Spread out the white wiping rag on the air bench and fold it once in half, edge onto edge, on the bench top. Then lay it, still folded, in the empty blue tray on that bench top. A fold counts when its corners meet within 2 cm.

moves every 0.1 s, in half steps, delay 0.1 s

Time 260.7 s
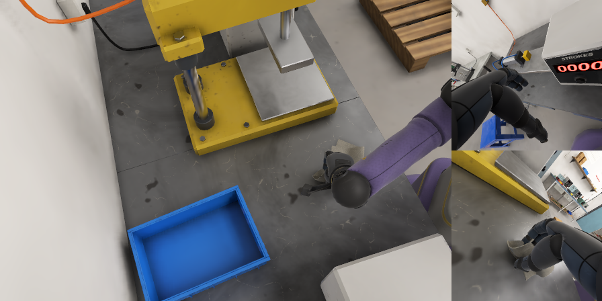C563 R539717339499600501517499599016t517527606i526559604m507559604e598660355 L613665264504600507548492587083t517511604i526408607m507408607e690648264

Rt501507497i500486499m500489501
Rt499500499i500492500m500494501
Rt499500500i500496500m500498501
Rt499501500i500498500
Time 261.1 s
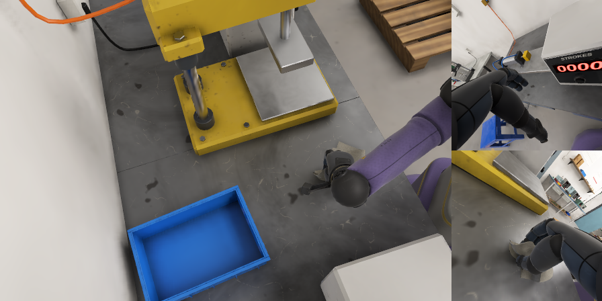C563 R539717341500600503517497598010t518525605i526550605m507550605e597660355 L613665264504600507548492587083t517511604i526408607m507408607e690648264

Rt499501500i500499501m500500501
hold
R503508497
R502506494t499500500i500502501m500503501
R502506494500500500500t499496500i500509501m500509501
Rt499495500i500511501m500511501
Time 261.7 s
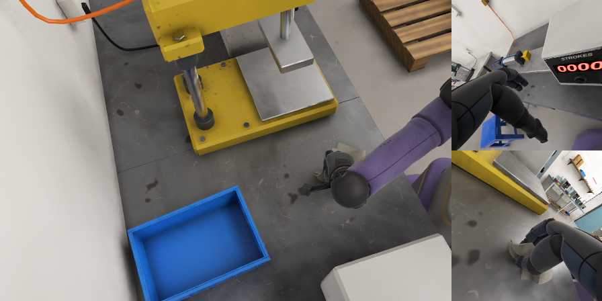C563 R539717340500600503517497598012t518524605i526552606m507552606e597660354 L613665264504600507548492587083t517511604i526408607m507408607e690648264

R502506499498500499500t499491500i500513501m500514501
Rt499489501m500514501
Rt499487500i500510500m500515500
Rt500487500i500507501m500514500
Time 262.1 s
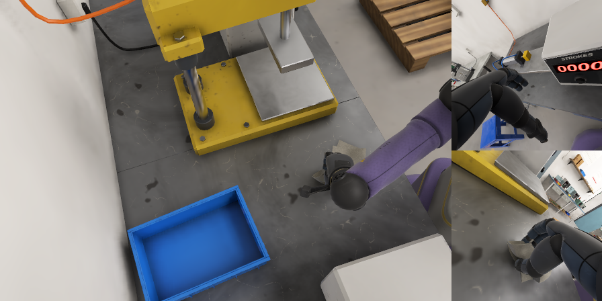C563 R539717339500600503517497598032t517517605i526564606m507564606e597660354 L613664264504600507548492587083t517511604i526408607m507408607e690648264

Rt500488500m500511500
R504504501t500490500m500508500
Rt500489499i500503500m500511499
Rt500491499i500502500m500511499
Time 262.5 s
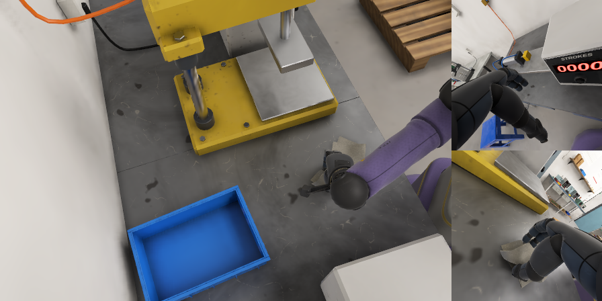C563 R539717339500600503517497598051t516506605i526572606m507572606e597660354 L613665264504600507548492587083t517511604i526408607m507408607e690648264

hold
Rt500506501i500494500m500499500
Rt501523500i500484499m500491500
Rt502538495i500475495m500485499
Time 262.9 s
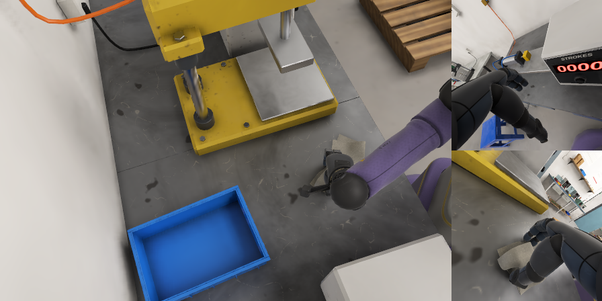C563 R539717339500600503517497598058t516502605i526575606m507575606e597660354 L613664264504600507548492587083t517511604i526408607m507408607e690648264

Rt503540491i500473493m500485498
Rt503527492i500479494m500489498
Rt501510496i500488496m500497500
Rt499492503i500502501m500508503
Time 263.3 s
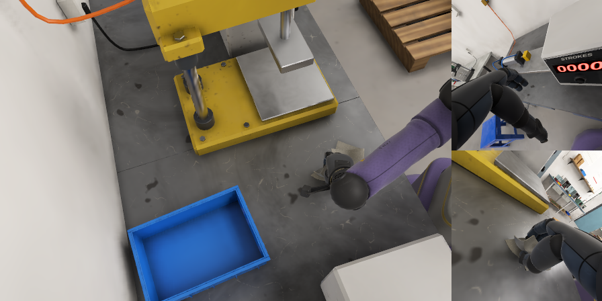C563 R539717340501600503517497598003t519536600i526555603m507555603e597660354 L612664264504600507548492587083t517511604i526408607m507408607e690648264

Rt498474505i500517503m500519503
Rt498468504i500522503m500522503
Rt499469502i500518502m500521502
Rt499474499m500515500
